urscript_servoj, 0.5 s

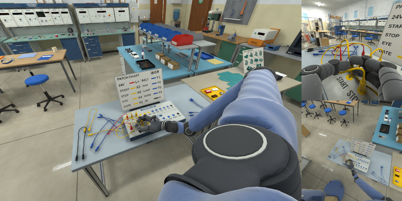R joints 58 86 -119 122 44 1 151, 605 -412 90, 87 47 -17, 47 -88 -3, 0, tips 0 -15 160, 15 4 159, -15 12 162. Torso joints 730. Base. Head -44 38. Camera 115 -70 758, 56 -55 -62, -70 -71 0
servoj([1.0043, 1.4955, -2.0751, 2.1367, 0.7731, 0.0204, 2.6267])
rq_move(255)
set_thumb([0.000, -0.015, 0.160])
set_index([0.015, 0.004, 0.159])
set_middle([-0.015, 0.012, 0.162])
set_torso([0.730])
set_base([0.000, 0.000, 0.0000])
set_head([-0.7760, 0.6647])

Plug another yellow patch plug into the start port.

servoj([1.0538, 1.5494, -2.0306, 2.1877, 0.5719, -0.0579, 2.6575])
set_thumb([0.000, 0.000, 0.150])
set_index([0.015, -0.005, 0.153])
set_middle([-0.015, -0.003, 0.154])
set_base([0.000, 0.000, -0.0003])
